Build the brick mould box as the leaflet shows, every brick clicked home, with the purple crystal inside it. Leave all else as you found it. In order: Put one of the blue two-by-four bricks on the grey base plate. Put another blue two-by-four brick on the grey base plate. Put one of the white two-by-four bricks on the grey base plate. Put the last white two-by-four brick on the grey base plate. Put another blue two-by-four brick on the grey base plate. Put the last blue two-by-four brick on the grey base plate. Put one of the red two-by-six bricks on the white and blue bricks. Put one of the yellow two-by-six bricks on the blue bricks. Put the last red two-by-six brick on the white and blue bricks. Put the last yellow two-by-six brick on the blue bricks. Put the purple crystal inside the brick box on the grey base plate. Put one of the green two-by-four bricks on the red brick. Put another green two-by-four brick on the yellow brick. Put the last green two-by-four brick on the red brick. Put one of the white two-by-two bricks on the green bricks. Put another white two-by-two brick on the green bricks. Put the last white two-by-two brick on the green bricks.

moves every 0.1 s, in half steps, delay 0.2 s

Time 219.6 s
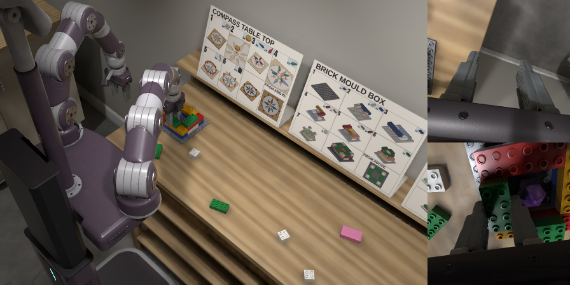C548 R466849587499600500567501574030e459751531 L415833605500600500416500554049e400718569

hold
hold
hold
R500498497500500500500
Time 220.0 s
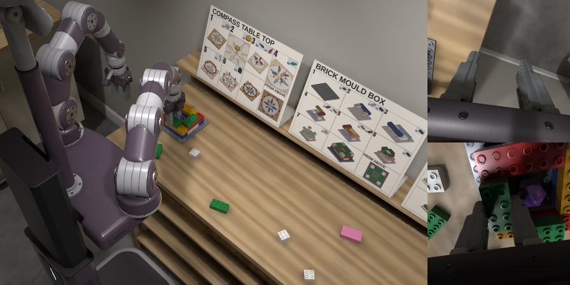C548 R466849587499600500567501574030e459751531 L415833605500600499416500554049e400718569

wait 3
R500498497500500500515
R500498497500500500514
hold
hold
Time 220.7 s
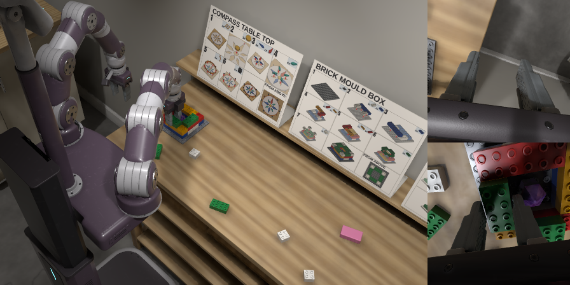C548 R466849587499600500567501574045e459751531 L415833605500600499416500554049e400717569

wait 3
R499486496
R498472494
R508460484
R520454467
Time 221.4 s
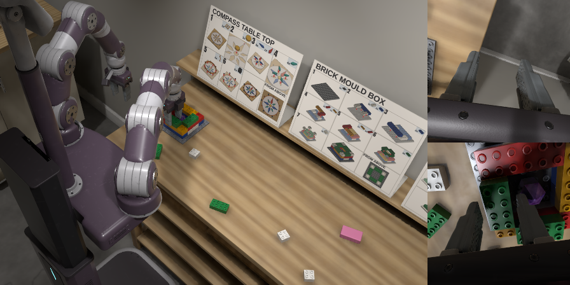C548 R466847587499600500567501574044e459750531 L415833605500600499416500554049e400717569

R539464445500494500500
R554482429500488500500
R562494420497482500500
R564496419499478498500
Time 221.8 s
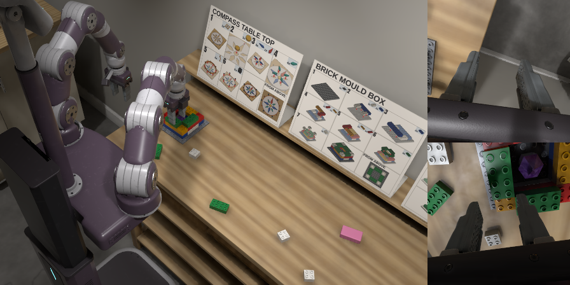C548 R472839579499600500565500576044e461740526 L415833605500600499416500554049e400717569

R561498421499476498500
R558500421500474500500
R560502420498474501500 L504498492500498500500
R562500416497474500500 L510500483500496500500
